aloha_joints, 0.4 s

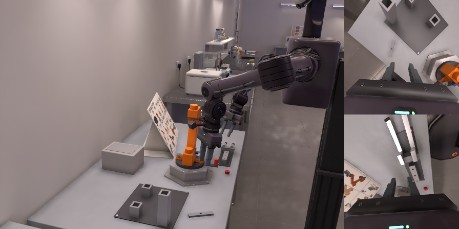R joints 40 68 -74 114 -41 -18 38, 406 -189 924, 25 35 -90, -96 22 -18, 32. L joints 105 79 -127 120 -68 -15 -9, 375 365 1002, 10 9 -99, 69 -73 0, 38. Torso joints 878. Base. Camera 98 1473 1525, 34 -90 -29, -93 -36 4
[1.839, 1.379, -2.218, 2.089, -1.185, -0.270, -0.150, 0.35, 0.702, 1.183, -1.299, 1.984, -0.716, -0.311, 0.661, 0.29, 0.878, 0.000, 0.000, 0.000]

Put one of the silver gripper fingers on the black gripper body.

[1.533, 1.454, -2.170, 1.932, -0.869, -0.356, -0.560, 0.35, 0.840, 1.050, -1.344, 1.833, -1.009, -0.280, 0.605, 0.23, 0.878, 0.000, 0.000, 0.000]
